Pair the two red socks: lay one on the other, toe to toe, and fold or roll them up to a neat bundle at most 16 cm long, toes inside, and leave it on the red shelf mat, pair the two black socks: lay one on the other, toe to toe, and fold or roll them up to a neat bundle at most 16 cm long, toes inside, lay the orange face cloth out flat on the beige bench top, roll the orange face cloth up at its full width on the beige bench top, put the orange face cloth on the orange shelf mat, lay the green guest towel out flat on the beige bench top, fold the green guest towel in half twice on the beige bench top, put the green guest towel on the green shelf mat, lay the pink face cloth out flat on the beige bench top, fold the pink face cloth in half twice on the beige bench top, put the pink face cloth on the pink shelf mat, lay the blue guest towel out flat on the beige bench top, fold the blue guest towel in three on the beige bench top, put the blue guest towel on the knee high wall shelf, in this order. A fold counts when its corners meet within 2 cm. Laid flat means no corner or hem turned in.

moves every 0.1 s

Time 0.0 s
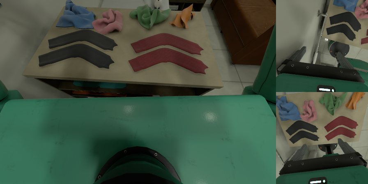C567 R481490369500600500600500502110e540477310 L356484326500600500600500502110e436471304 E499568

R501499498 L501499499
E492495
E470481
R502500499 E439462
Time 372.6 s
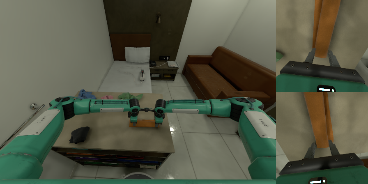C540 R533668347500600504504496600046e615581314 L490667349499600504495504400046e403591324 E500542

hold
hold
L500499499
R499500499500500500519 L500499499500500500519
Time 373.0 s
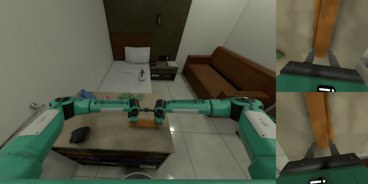C540 R533668347500600503504497600046e615581314 L490668349499600503495503400046e403591324 E500542

R500505501501500500500 L500504501e502499501
R500509504 L500509503501500500500
R500510503501500500500 L500510502502500500500
R500508501 L499509500
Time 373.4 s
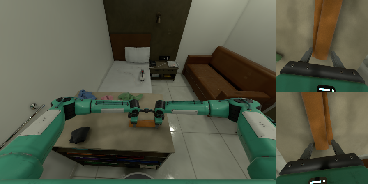C540 R533671348500600504504496600065e614583314 L490671350499600504495504400065e404591324 E500542

R500508499 L499508499
R499508498 L499508498
R499508499 L500508498
R500507499501500500494 L500508499500500500494
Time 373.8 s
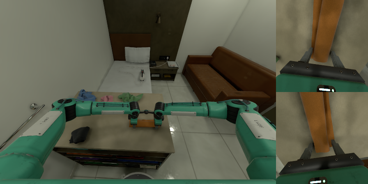C540 R533675348500600504504496600065e614585314 L490675350499600505495505400065e404593324 E500542

R500504498 L499505498
R500501496501500499495 L499501497501500500490
R500499496 L500499496
R499499496501500500494 L500499496501500499492
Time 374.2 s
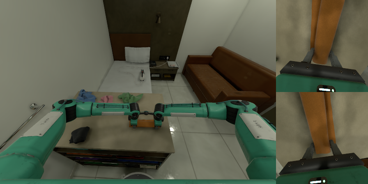C540 R533676347500600506504494600054e613586314 L490676349499600506495506400054e404594323 E500542

R500499496 L499499496501500499494
R500499495501500500493e499498501 L499499496501500500496
R499499495 L499499496
R499499496501500500496 L500499496501500500495
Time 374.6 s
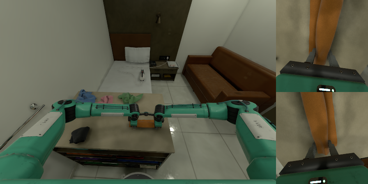C540 R533676346500600507504493600041e614585314 L490676348500600507495507400042e404595323 E500542

R500499497 L500500496502500500500
R500499497502500500494 L500500496502500500495
R499499496 L499499496
R499499496502500500500 L499499496501500500500
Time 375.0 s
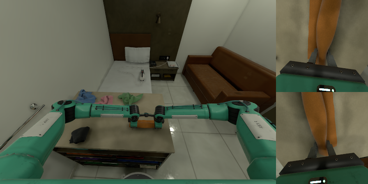C540 R533676345500600509504491600031e615586313 L490676347500600509495509401032e403595323 E500542

hold
hold
hold
R500501498492500500505 L499501499493500500504
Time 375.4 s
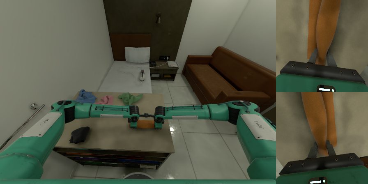C540 R533676345500599510504490599031e615586313 L490676346500600510495509401032e403595322 E500542

R500502497486500500510 L499502498486500500510
R499501498489500500500 L500501497489500500500
R499500497496500500505 L500500496496500500505
R500501495 L500501495
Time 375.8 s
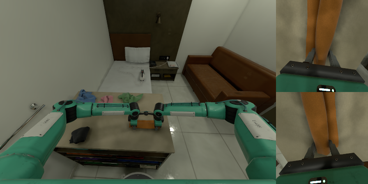C540 R533677344500600496505504600046e613586314 L490677346499600496495496400047e404595323 E500542

R500501494500500500506 L500501495500500500505
R500501495 L500501495
R500501496 L499501496
R500501496
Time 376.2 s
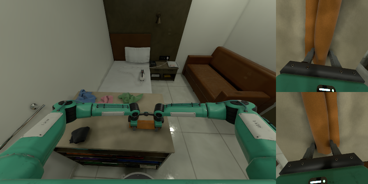C540 R533677343500600497505503600053e613586314 L490677344499600496495496400052e404596323 E500542

hold
hold
R500500498499500500504 L499500498500500500505
R500496499 L500495499
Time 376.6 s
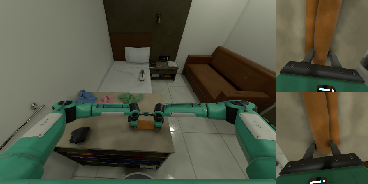C540 R533677342500600496504504600056e613586314 L490677344500600496495496400057e404596323 E500542

R501490500500500500500 L500489500500500500497
R501486500501500500500 L500485500
R500485499502500500500 L499484499501500500500
R499484499502500500500 L499485499502500500500e499490504
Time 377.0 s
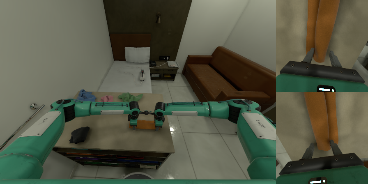C540 R533672342500600497505503600057e615584313 L490671344499600497495497400054e403593323 E500542

R499485499502500500503 L500486499503500500500
R500491499e500493502 L500491499
R500497499501500500494
hold
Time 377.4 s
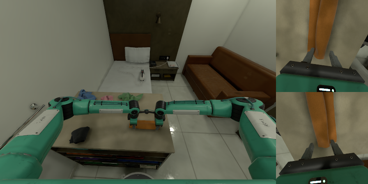C540 R533668342500600500504500600054e616581314 L490668344499600500495500400054e402590324 E500542

hold
L500499499
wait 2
R500503496503500499494 L499503496503500500494
R500506494505500499500 L499506493505500500500
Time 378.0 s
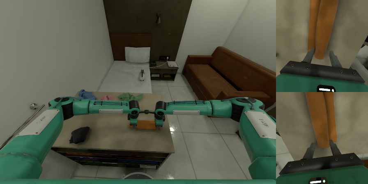C540 R533669342500600501504499600048e616581313 L490668344499600501495501400053e402591324 E500542

R499508495504500500500 L499509494504500500500
R499509498 L500510497
R499510499 L500511499
R500510500 L500510500
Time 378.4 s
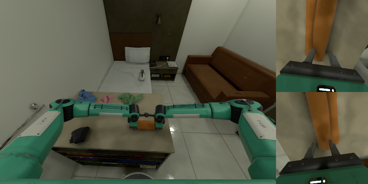C540 R533673341500600505504495600048e616584313 L490673342499600504495504400048e402593323 E500542

R500510500 L499510499
R500511499500500500492 L499510499501500500491
R500507501501500500500 L499507501
R500502503502500500491 L500502503502500500483
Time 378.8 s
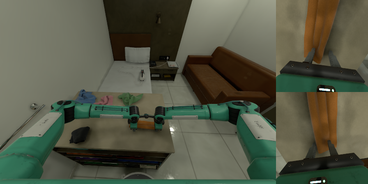C540 R533676342500600506504494600040e615586313 L490676343499600506495506400048e403595323 E500542

R500502503502500500500 L499502504502500500500
R501501503502500500490 L499502504502500500477
R501501504 L499501504
R501501503500500499495 L499502502500500500492
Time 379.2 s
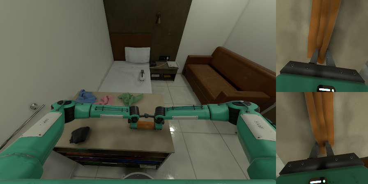C540 R533676344500600509504491600024e615586313 L490676345500600509495509401025e403595323 E500542

R501501503 L499502503
R501501503500500500490 L499501503499500500493
R501501503500500500490 L499501503
R502502502499500500494 L499502503500500500494
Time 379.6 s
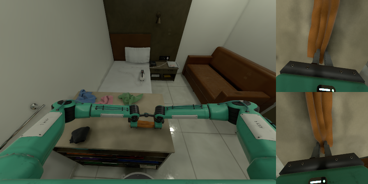C540 R533676345500600509504491600015e615586314 L490676346500600508495508400015e403595323 E500542

R501501502497500500500 L499501503498500500500
R501502503495500500500 L499500503495500500493
R501501503494500500500 L498500503494499500500
R501500503493500500500 L498500503493500501500
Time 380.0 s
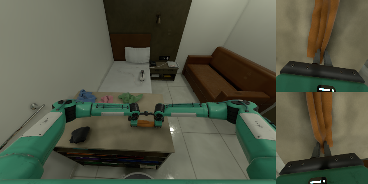C540 R533676346499600503504497600013e614585314 L490676348500600503495503400012e404594324 E500542

R501500502490500499500 L498499502490500501500
R501498502487500500490 L498498502487500501500
R501497502485500500500 L499497502485500501500
R501497502484500500495e487500508 L499496502484500501500
